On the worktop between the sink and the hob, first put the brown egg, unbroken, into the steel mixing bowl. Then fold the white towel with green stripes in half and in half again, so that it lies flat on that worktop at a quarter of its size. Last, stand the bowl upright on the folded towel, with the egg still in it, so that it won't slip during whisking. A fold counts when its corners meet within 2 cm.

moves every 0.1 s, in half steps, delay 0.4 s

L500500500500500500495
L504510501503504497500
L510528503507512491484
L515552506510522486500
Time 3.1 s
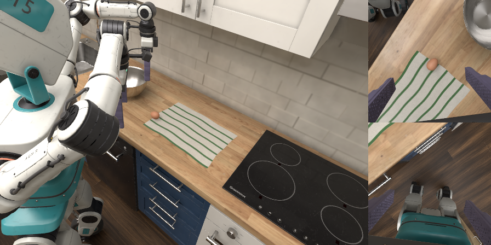C540 R459621397500600500512500401128e463572324 L469629486500600500488500599128e395573497

L522574510516530482488
L526590509518538480500
L527596508517540484487
L525598507510542493500
L523600506506542500490
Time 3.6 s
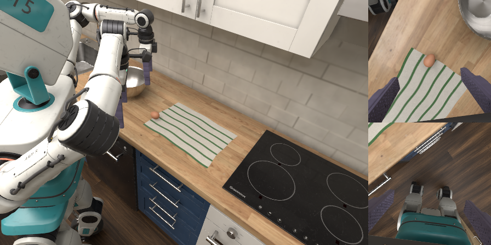C540 R459621397500600500512500401128e464572324 L471637487508600506499494600102e393576499

L520598503501540511500
L516590500494538523495
L510574501488530528500
L504554501487522523500
L502530501491512516500
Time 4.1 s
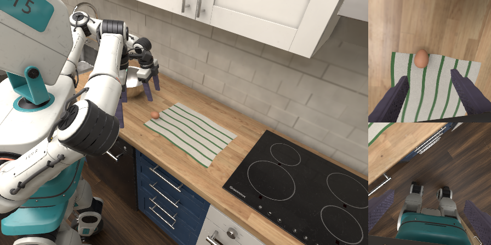C540 R459621397500600500512500401128e464572324 L478664489519598511536483592077e394588507

L501510498
hold
hold
L499502502500500500497
L498516499500502500496
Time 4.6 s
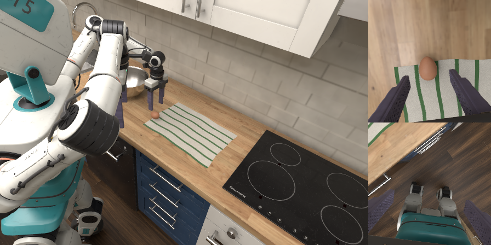C540 R459621397500600500512500401128e463572324 L480680490499600500557500582072e409590505

L499534496500504500500
L499548496500506500500
L501552496501506498500
L501552498499504498500
L499548498498502499500
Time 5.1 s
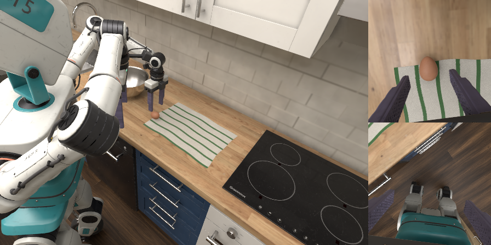C540 R459621397500600500512500401128e463572324 L479682489499600500558500581068e410590505

L500540500500502500500
L501530498500502500497
L500516500
L500504500501500498497
L500500500501500498497
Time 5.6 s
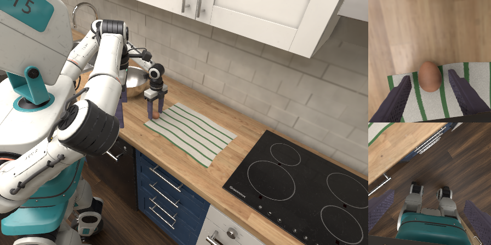C540 R459621397500600500512500401128e463572324 L479695488500600500561501579068e414594506

L500500500500500500500
L500500500500500500497
hold
L500500500500500500497
hold
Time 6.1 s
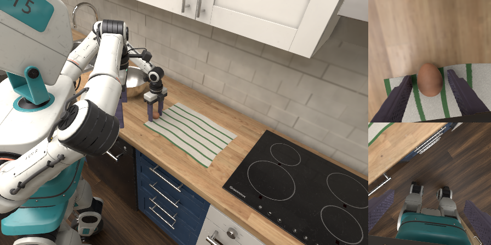C540 R459621397500600500512500401128e463572324 L480698488500600500562500579065e415595506

L500500500500500500497
hold
L500500500500500500497
hold
L500500500500500500497
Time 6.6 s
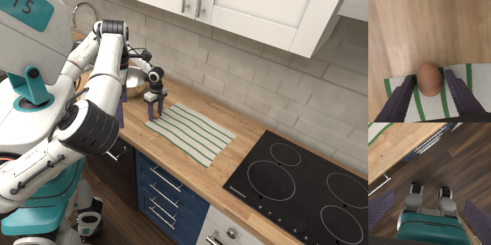C540 R459621397500600500512500401128e464572324 L480698488500600500562500579056e415595506

hold
L500500500500500500497
hold
L500500500500500500497
hold
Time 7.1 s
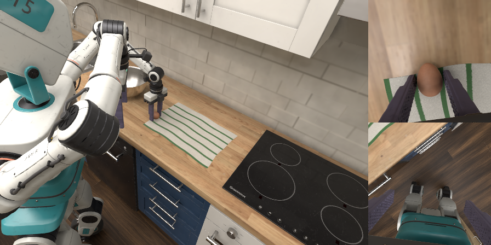C540 R459621397500600500512500401128e464572324 L480698488500600500562500579050e415595506

L500500500500500500497
hold
L500500500500500500497
hold
hold
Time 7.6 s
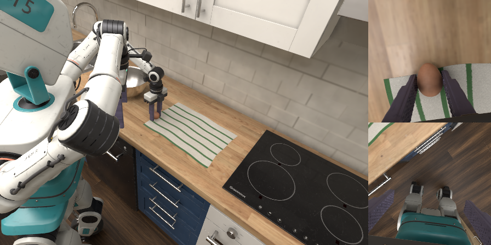C540 R459621397500600500512500401128e464572324 L480698488500600500562500579041e415595506

L500500500500500500496
L500500500500500500508
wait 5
L498482499
L498458499
L496434505500496500500
L490416514503492497500
L479412531506486493500
L466418547509480490500
L460430555510476488500
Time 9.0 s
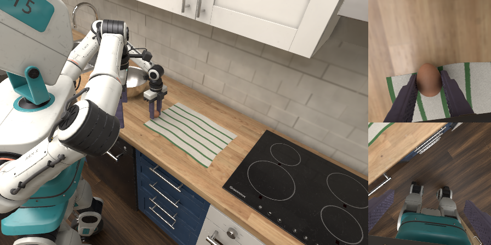C540 R459621397500600500512500401128e464572324 L479694488501600500562500579041e413594506

L457440557512474487500
L460454553511476489500e436564520
L464468546508480494500
L470476541507482496500e469538506
L470478539507482496500e464494494
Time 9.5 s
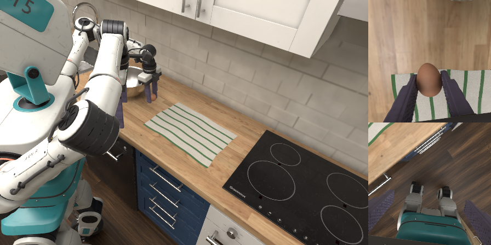C540 R459621397500600500512500401128e464572324 L473672498509599506549490587041e394595510

L459482551507478498500e449454482
L441488569505470497500
L430496580502466499500
L427502581499466502500
L430514578497472503500
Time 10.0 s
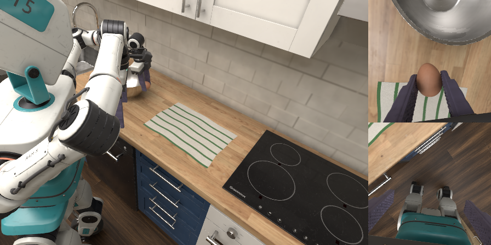C540 R459621397500600500512500401128e464572324 L464663510515598515530480593041e380607513

L433528575495478505500
L437540570492486506500
L444546559488494507500
L456544546488498507500
L470532533492500506500
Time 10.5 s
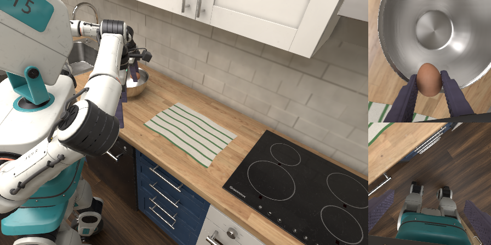C540 R459621397500600500512500401128e464572324 L446663530511597520503480598041e365595505

L483518518497500503500
L492506506
hold
hold
L501504498
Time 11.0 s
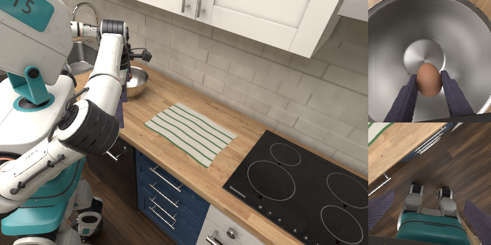C540 R459621397500600500512500401128e464572324 L433674545504599510497490599041e363597505

L501520498496500501500
L499540498491500502500
L499560496489500503500
L499570496490500506500
L499566498493500504500
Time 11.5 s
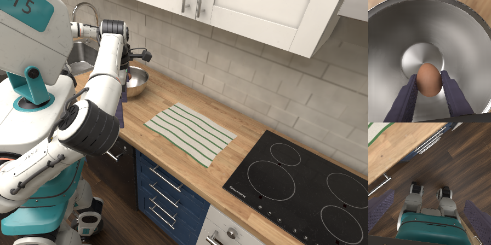C540 R459621397500600500512500401128e464572324 L432675546504599510497490599041e363597505

L499554498496500501500
L499542498
L500532500500500500520
L500518500
hold
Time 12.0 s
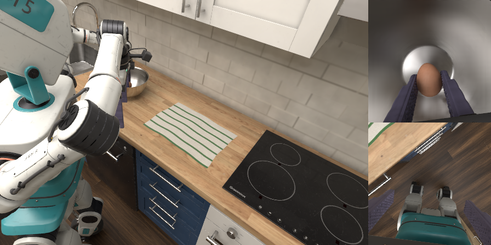C540 R459621397500600500512500401128e464572324 L431690545500600501497499600041e368603509

hold
hold
hold
hold
hold
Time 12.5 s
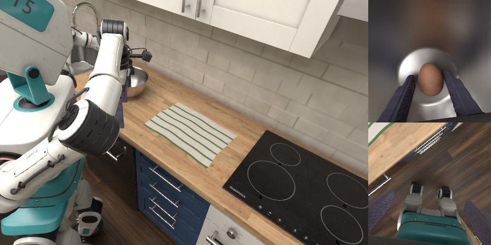C540 R459621397500600500512500401128e464572324 L431698545500600500497500600061e369605510

hold
hold
hold
hold
hold
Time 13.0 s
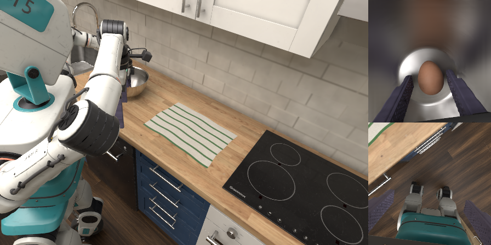C540 R459621397500600500512500401128e464572324 L431697545500600500497500600061e369605510

L501480498498502501500
L504456495497506503500
L504430493496508505500
L505410491494510507500
L508398488492514506500
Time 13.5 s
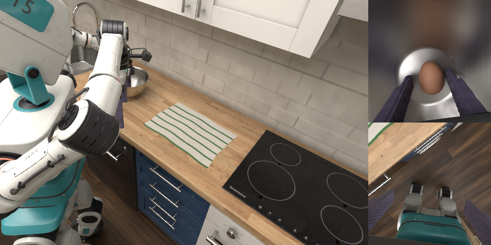C540 R459621397500600500512500401128e464572324 L431697545500600500497500600061e369605510

L516398480493518504500
L539416463492528500500
L561442444491538493500
L577472432493544488500
L585492428494546484500
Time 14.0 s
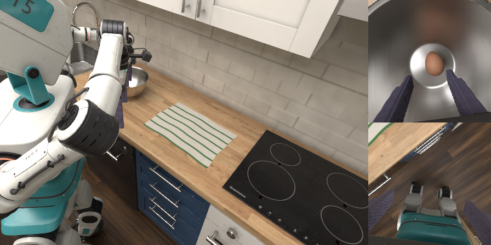C540 R459621397500600500512500401128e464572324 L433677543496600496506504600061e369604510

L588502425494546484500
L588504423494546484500
L586506422496546484500
L584506424498546485500e584576499
L578510420501548490500e581554492
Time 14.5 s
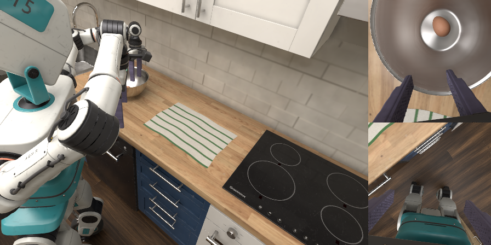C540 R459621397500600500512500401128e463572324 L449663528501600491540508591061e378612513

L573516419504548493500e578528489
L569522418507548496500e575512486
L565524416511548499500e573500483
L563526416513546499500e574494479
L563528416513546499500e578488474
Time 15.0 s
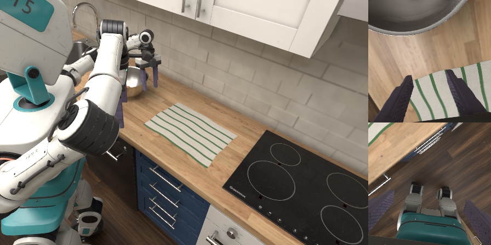C540 R459621397500600500512500401128e463572324 L472665506508599486577503564061e399632514

L563528416510546501500e575490469
L561528417510546501500e577486463
L561532417508544500500e575498457
L560536419506542500500e572510450
L555540422504538501500e567514446
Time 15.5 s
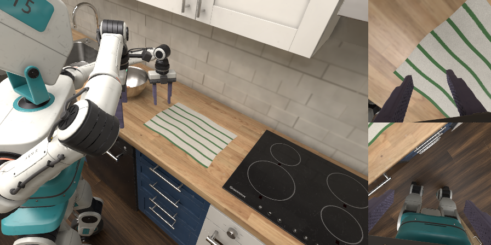C540 R459621397500600500512500401128e464572324 L490672483504600493597498524061e420632509

L549538429502532501500e561510446
L539528442500524500500
L525518461500518500500
L512510480
hold
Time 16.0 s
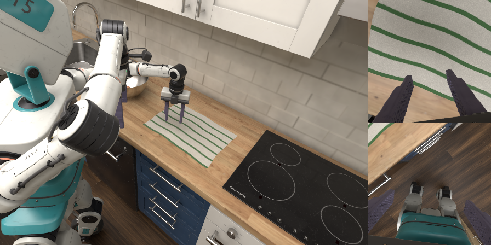C540 R459621397500600500512500401128e464572324 L506681461501600500599499483061e441632495

hold
hold
hold
L500518500
L500538500
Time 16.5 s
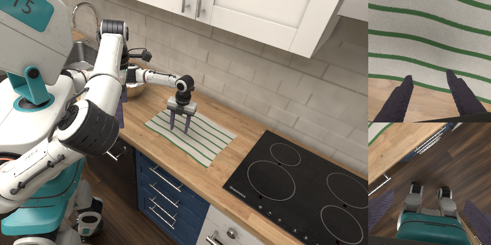C540 R459621397500600500512500401128e463572324 L512686452500600500595500469061e448634488

L499548502
L500548500
L500540500
L499532498
L491526493
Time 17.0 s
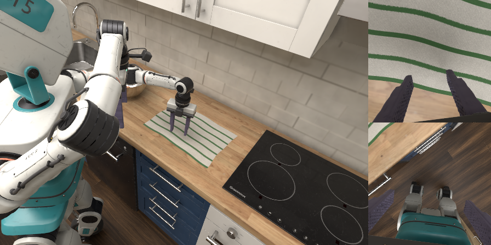C540 R459621397500600500512500401128e464572324 L512690452500600500595500470061e448636488

L483520485
L467516468500502500497
L454516456
L447516452
L446516454498498501496
